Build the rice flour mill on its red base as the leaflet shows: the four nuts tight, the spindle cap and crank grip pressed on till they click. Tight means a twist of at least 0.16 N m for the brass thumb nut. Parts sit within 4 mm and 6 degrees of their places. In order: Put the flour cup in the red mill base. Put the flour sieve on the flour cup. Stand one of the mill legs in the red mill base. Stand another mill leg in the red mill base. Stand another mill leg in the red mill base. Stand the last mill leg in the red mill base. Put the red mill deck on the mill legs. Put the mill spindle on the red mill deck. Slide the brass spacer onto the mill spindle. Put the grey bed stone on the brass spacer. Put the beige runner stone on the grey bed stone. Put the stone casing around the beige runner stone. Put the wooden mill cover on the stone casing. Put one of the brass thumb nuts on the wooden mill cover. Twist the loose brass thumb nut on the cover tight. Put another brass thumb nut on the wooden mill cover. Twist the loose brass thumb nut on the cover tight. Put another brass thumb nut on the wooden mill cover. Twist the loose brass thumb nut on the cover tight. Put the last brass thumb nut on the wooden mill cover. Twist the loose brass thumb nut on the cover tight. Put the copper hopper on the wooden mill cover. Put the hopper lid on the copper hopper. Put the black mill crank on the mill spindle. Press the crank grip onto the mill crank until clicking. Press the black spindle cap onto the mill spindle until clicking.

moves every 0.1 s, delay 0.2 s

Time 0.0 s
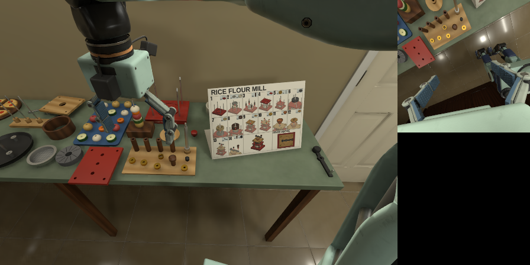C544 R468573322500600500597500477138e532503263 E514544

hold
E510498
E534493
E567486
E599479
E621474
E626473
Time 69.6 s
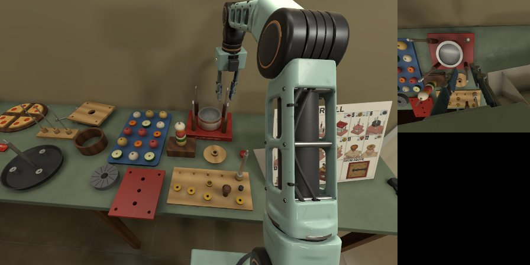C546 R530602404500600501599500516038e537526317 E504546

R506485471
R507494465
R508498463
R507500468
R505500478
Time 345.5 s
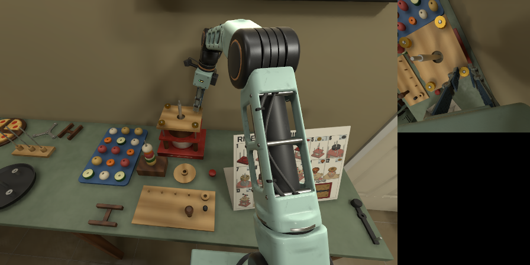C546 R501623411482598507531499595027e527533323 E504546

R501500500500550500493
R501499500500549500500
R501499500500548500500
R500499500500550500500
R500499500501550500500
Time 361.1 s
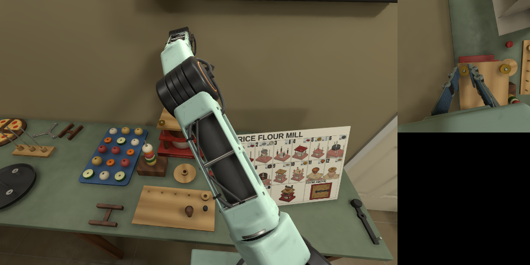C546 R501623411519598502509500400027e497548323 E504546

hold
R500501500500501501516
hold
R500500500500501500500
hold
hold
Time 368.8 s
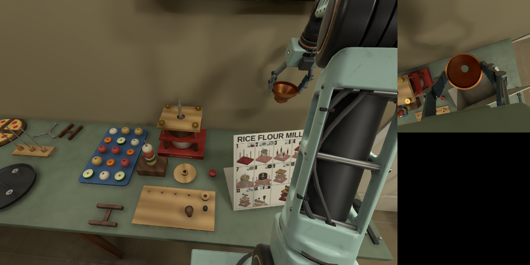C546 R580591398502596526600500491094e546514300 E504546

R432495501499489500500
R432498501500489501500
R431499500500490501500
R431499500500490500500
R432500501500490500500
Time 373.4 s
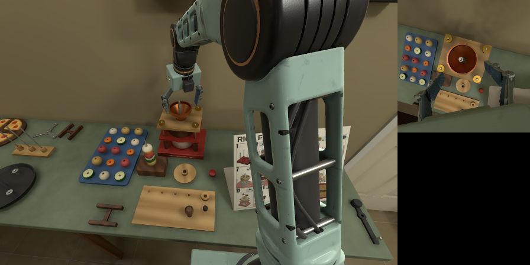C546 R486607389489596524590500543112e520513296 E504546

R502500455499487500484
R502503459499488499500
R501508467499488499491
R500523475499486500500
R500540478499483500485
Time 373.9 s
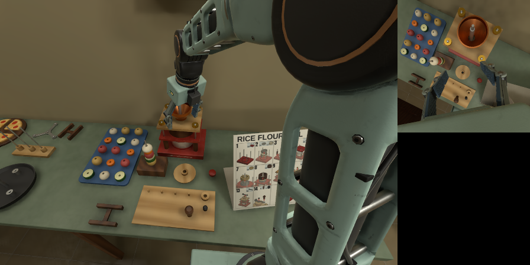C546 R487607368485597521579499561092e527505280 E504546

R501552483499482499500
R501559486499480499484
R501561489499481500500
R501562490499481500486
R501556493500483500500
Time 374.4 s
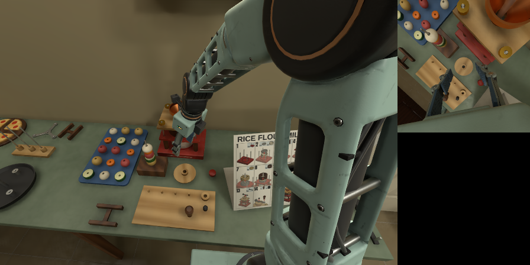C546 R488632358480597514554500584064e528507285 E504546

R500548495500486500500
R500534497500490500500
R500521498501493500500
R500510499
R500503499500499500500
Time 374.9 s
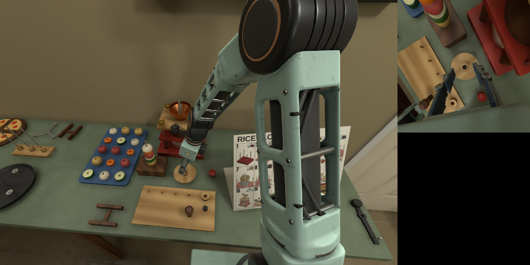C546 R488658355477597507531500595054e528517306 E504546

hold
hold
R500509502
R499517503
R499519502
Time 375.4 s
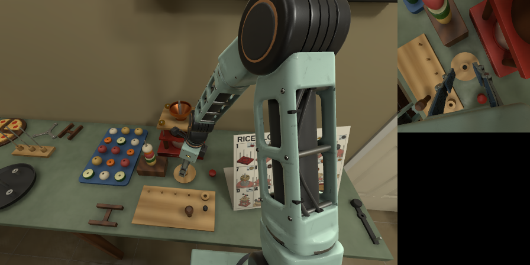C546 R488660355477597507529500596054e528519308 E504546

R500515500
R500508500
R500502500
hold
R500500499500500500463
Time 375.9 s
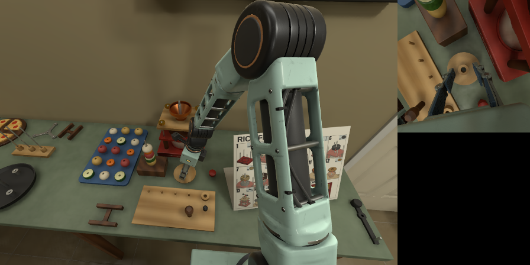C546 R487667356477597507529500596054e527524314 E504546

hold
hold
hold
hold
hold
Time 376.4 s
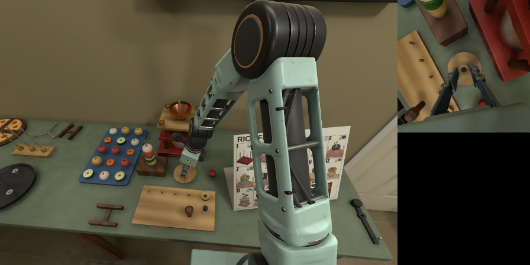C546 R487667355477597507529500596028e527524314 E504546

R500499500
R500491500
R500483501e498489486
R500480500
R499482500
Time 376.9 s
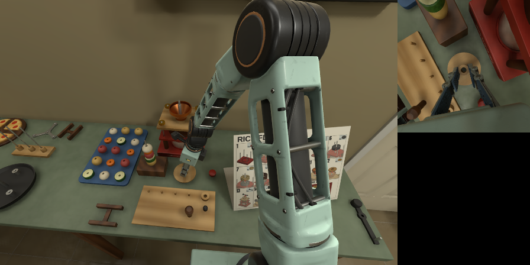C546 R487665355477597507529500596027e527523313 E504546

R500489500
hold
hold
hold
R500490502500502500500
R500477503500504500500
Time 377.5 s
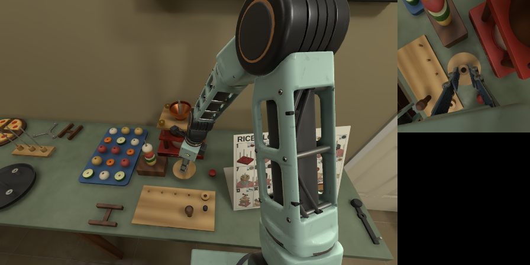C546 R487658355477597507529500596027e527519307 E504546

R500462503500506500500
R499450505500508500500
R499441507500510500500
R499437508500511500500
R499435510500511500500
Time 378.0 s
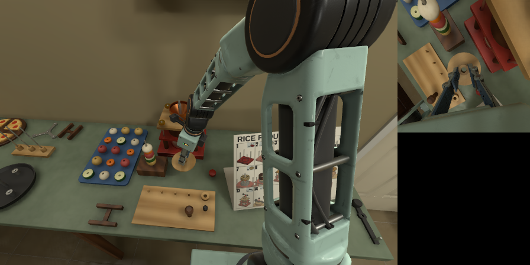C546 R487643357477597509537500593027e527511296 E504546

R498434513499512500500
R498436517499513500500
R497442521499512500500
R497456525500510500500
R497469530500509500500
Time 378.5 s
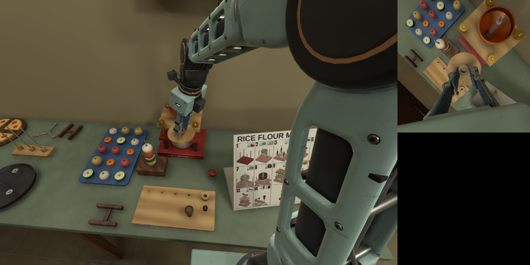C546 R487607363480597514557500582027e530504279 E504546

R496486536500509500500
R496496543500508500500
R495501548500508500500
R495501548501508500500
R496501538501506500500
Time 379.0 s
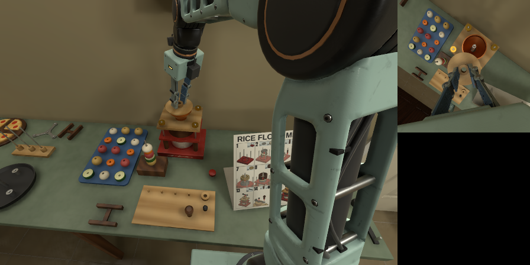C546 R485593380483597516570501571027e526508289 E504546

R497501525501504500500
R499500512
hold
R500499500
R500499500
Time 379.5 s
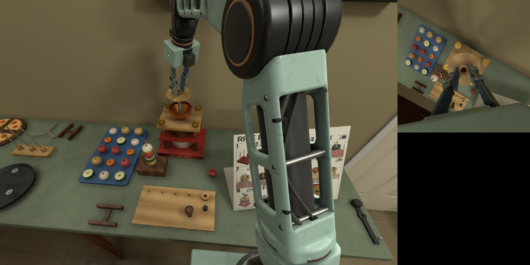C546 R483593398485597517577501564027e522517303 E504546

R500501500
R500506500501500500500
R499511499
R499513499
R500512500
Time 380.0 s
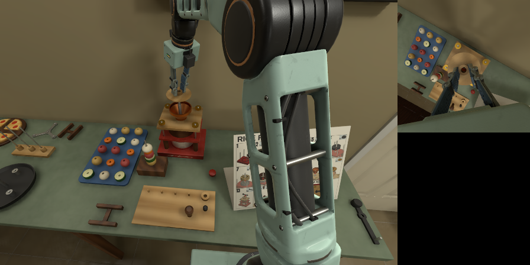C546 R483594398485597518577500564027e522516303 E504546

R500514500
R500516500
R500519499
R500520499
R500516500
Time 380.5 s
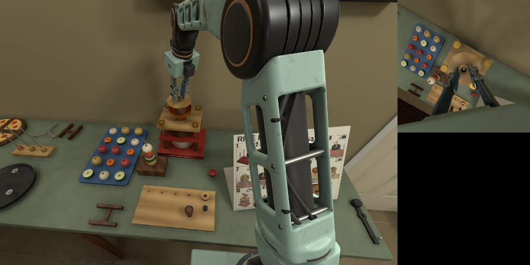C546 R483602398485597519577500564027e522517304 E504546

R500511500
R500505500
hold
R500500499
hold
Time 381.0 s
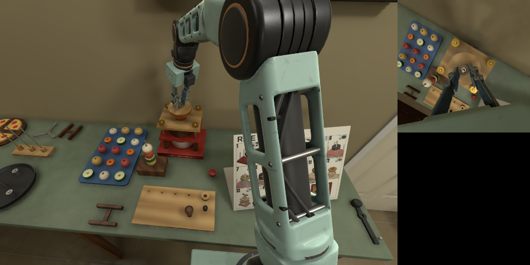C546 R483609398485597519577500564027e521518305 E504546

R500500500500500500519
R500500500
hold
hold
hold
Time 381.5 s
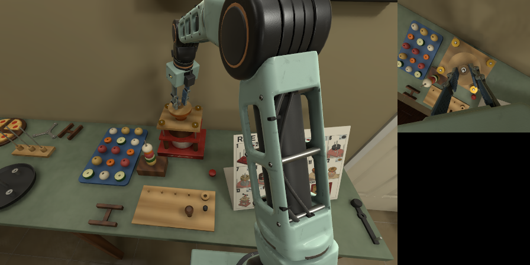C546 R483609398485597519577500564037e521518305 E504546

hold
R500490500
R500479500
R503472499500500500503
R507472498500501500503
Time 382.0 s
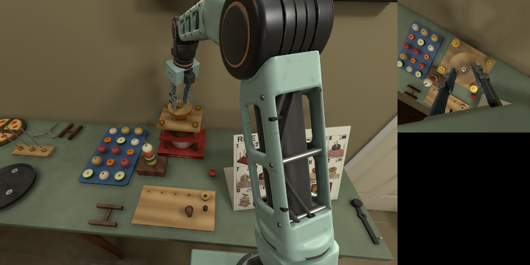C546 R483606397485597519577500564046e521518305 E504546

R519481495499502500495
R533490491498503500500
R548495486498505500500
R558495482498506499500
R562494479498506499500
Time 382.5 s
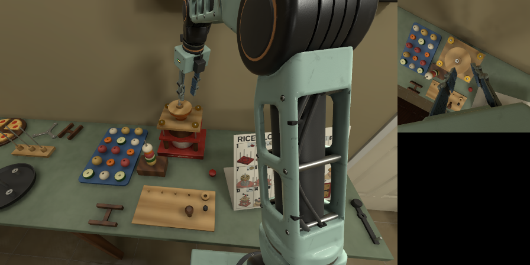C546 R494596394486597518580501561044e525514300 E504546

R563495478498506499500
R565496478497507499500
R565496477497507499500
R564497476497506499500
R563497474497506499500
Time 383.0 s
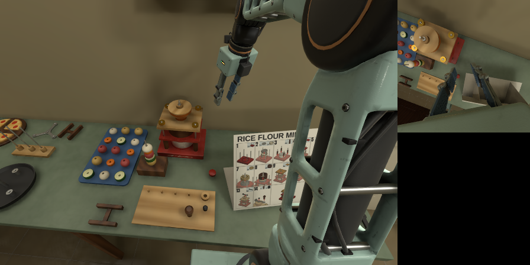C546 R528593383489598517586502550044e535507287 E504546

R562498473497507499500
R561498473497507499500
R561499471497507498500
R561500469497507498500
R561503467497507499500
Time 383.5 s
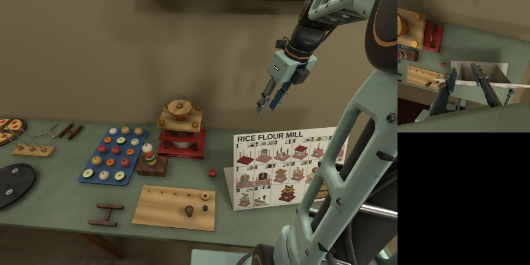C546 R562592368491599514592503539044e542504278 E504546

R558506467497506499500
R555513467498506498500
R554519467498507498500
R553526465497507499500
R551530466497507499500e513505514
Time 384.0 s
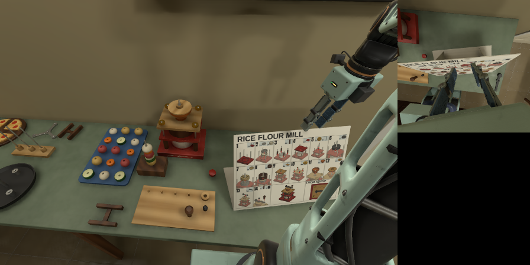C546 R595596350494599511596502527044e547504275 E504546

R548534466497507498500
R544536468497507498500
R543539468498507498500
R542543467498507498500
R539545468497507498500
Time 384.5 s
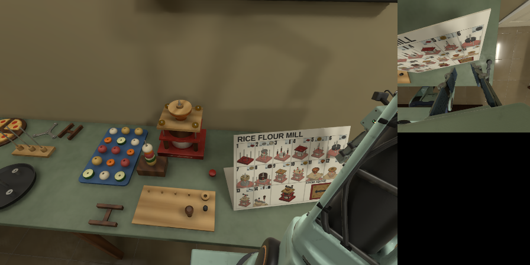C546 R621615331496600506599503514044e556507283 E504546

R537546469498507498500
R536547470498506498500
R535547470498506498500
R532544473498506499500
R527538478498505499500
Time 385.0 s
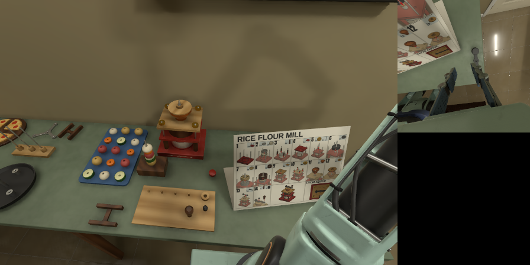C546 R642640314498600503600502501044e574517292 E504546

R519528483499504498500
R513519489499503498500
R506509495
hold
hold
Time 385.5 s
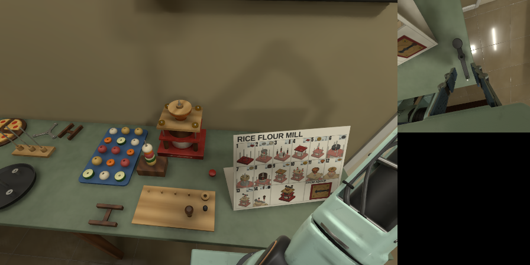C546 R654657304499600500600501493044e588529295 E504546

hold
R499508500501500500500
R497518500502499500500
R497525499
R498527500e511514506
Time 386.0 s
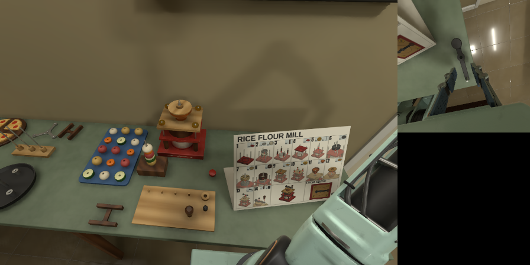C546 R654659304500600501600500493044e590529295 E504546

R500523500e509513507
R500516500
R500508499
R500502500
hold
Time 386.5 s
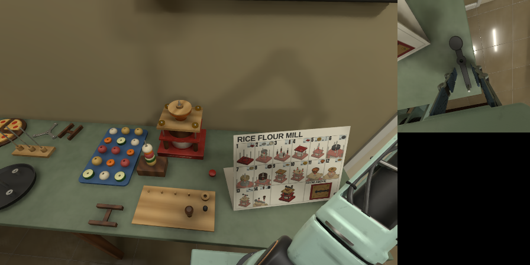C546 R653671304500600501600500494044e595536297 E504546

R500500501500500500463
hold
hold
hold
hold
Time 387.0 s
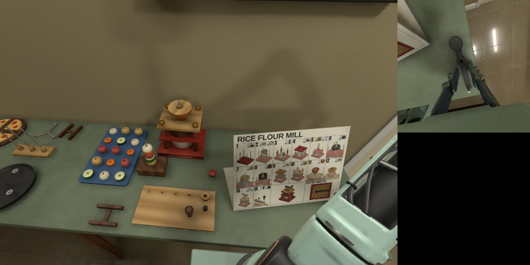C546 R653671304500600502600500494023e595536297 E504546

hold
R500498500
R500491500
R500482500
R500479500
R500481499
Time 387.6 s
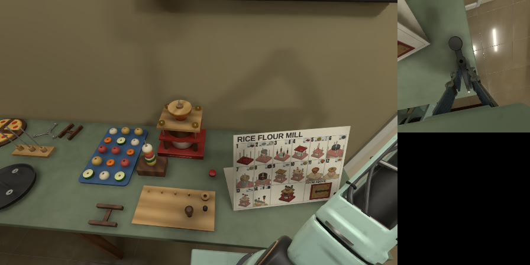C546 R653670304500600501600500494015e594535297 E504546

R501488500
R500495500
hold
hold
R495490505501498500500
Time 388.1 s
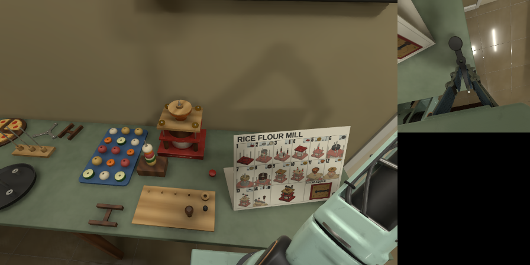C546 R653662304500600501600500494015e591531295 E504546

R490480510501496500500
R484467515500493500500
R478457520500491500500
R474449524500489500500
R472445525500488500500
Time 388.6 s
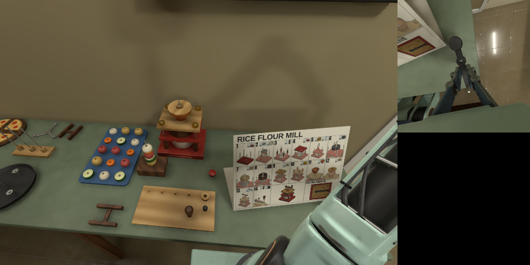C546 R647652309500600502600500502015e585526294 E504546

R471444526500487501500
R471444528500487501500
R470445529500487501500
R468447528500487501500
R465447530500487500500
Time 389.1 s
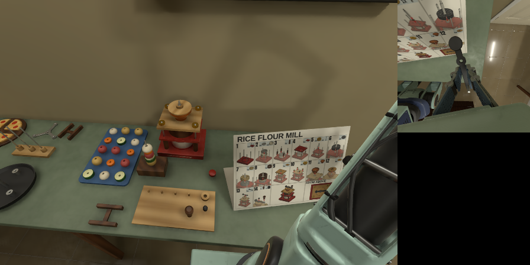C546 R632622323501600501597499526015e565512287 E504546

R463450530500487500500
R460453532500486500500
R458457532500486501500
R455461534500486501500
R452466535500486501500
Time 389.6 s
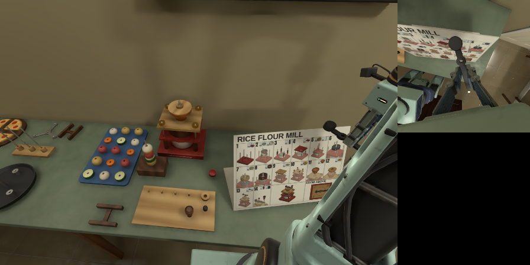C546 R612595339501600501587499549015e552505278 E504546

R448473535500486500500
R445478536500486500500
R443487535500486501500
R441494535500487501500
R441501532501488500500
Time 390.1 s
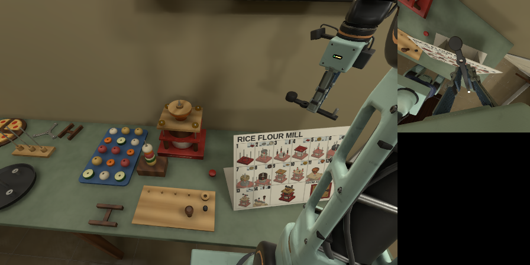C546 R584579358502600500571499571015e546504279 E504546

R439504531501487500500
R439506529500487501500
R439508528500487501500
R437510527501487501500
R437511526501487501500e482511523
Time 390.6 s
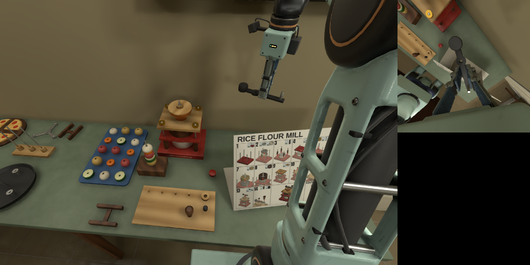C546 R551581375502600499551500586015e540507287 E504546

R439513524501487500500
R438515523500487500500
R438515522500488501500
R439516521501488501500
R443515519501488501500
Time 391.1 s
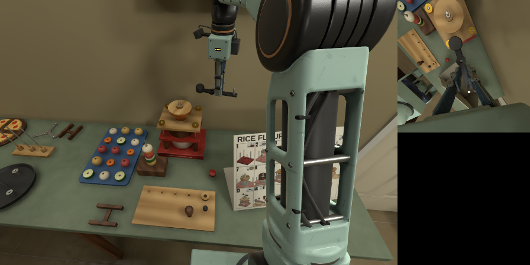C546 R517588389502600499529500596015e531514301 E504546

R451513516501490500500
R464510512501493501500
R477507507500495501500
R490502503
hold
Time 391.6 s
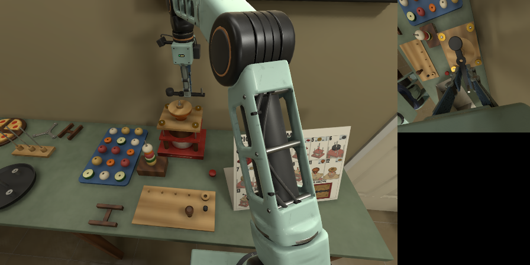C546 R491595397502600500511500599015e519526314 E504546

hold
hold
R500505499500500501500
R500511498500500502500
R501512499
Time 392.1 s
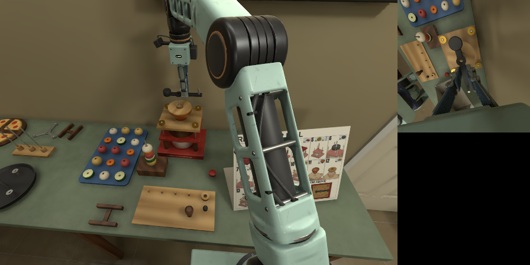C546 R489596398502600500510500600015e518528316 E504546

R501509500500500501500
R500509499
R500509500
R500508500
R501507500
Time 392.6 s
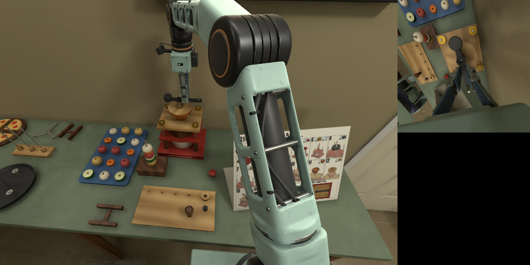C546 R489603398500600500510500600015e519527316 E504546

R501507499
R500506499
R500503500
hold
hold
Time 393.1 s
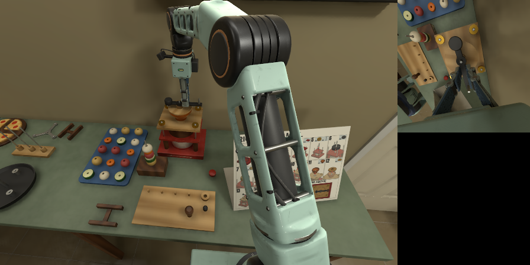C546 R489607398500600500510500600015e519528316 E504546

R500501500500500500516
hold
hold
hold
hold
hold
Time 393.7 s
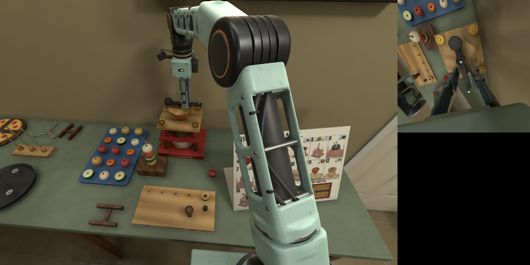C546 R489607398500600500510500600032e519528316 E504546

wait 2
R500489499
R500480498500499500500
R501481490499496501500
R501488479498493502500
R502494464498488503500
R503497449498483504509
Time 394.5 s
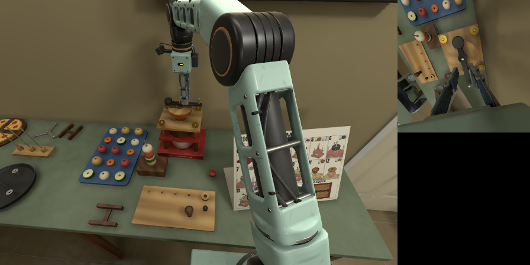C546 R490601396500600499507501600032e520526314 E504546

R504499438497480505500
R504500433496478506500
R504504432495476505500
R503511433495475505506
R503524437494474506500
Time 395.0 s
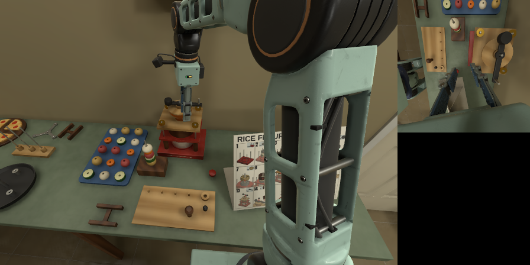C546 R491600368492600494475503597041e529510293 E504546

R503535443494474506500
R503545448494473506500
R502549453495474506505
R502553457496475506500
R503554461496476506500e495508521
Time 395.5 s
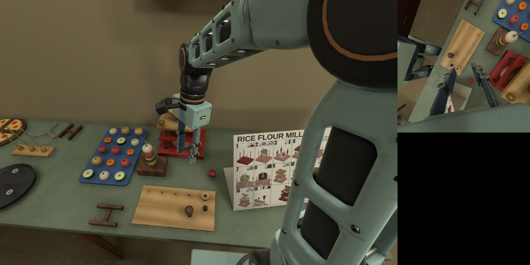C546 R492615335488597481431505573047e533504279 E504546

R502551466496478505500
R501546472497481504500
R502535479498486503500
R502522487499491502500
R500510494
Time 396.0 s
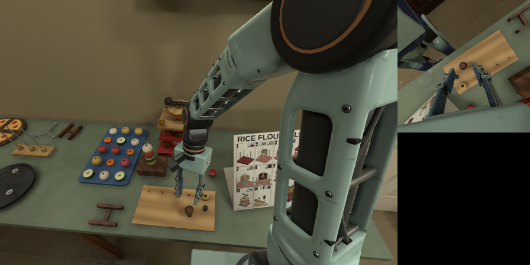C546 R493644314489594469407501536052e531509291 E504546

R500503499500499501500
hold
hold
R500507502
R499514503
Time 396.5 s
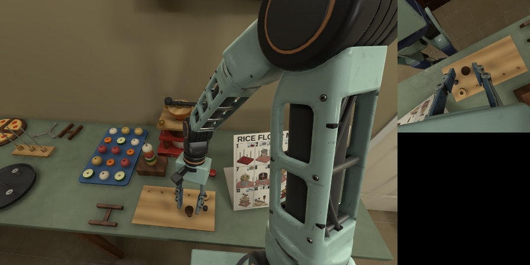C546 R494650311489594467404499528052e530511296 E504546

R499519503501500499500
R500521501
R500517500
R500512500
R500506500
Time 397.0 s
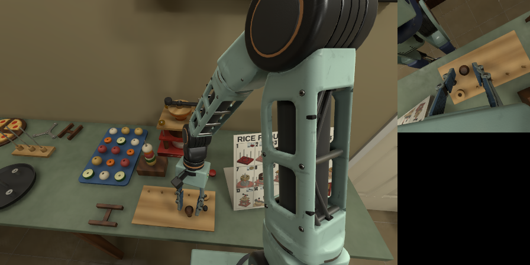C546 R493658312490594467404500528052e529516303 E504546

hold
hold
R500500500500500500466
hold
hold
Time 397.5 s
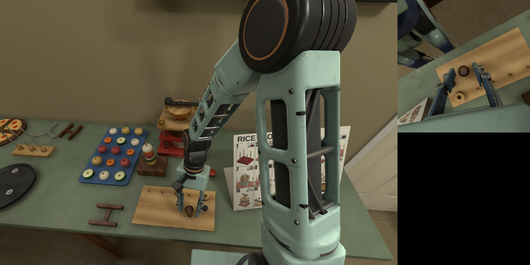C546 R493661312490594468404500528052e528517306 E504546

hold
hold
hold
R500499500
R500491500
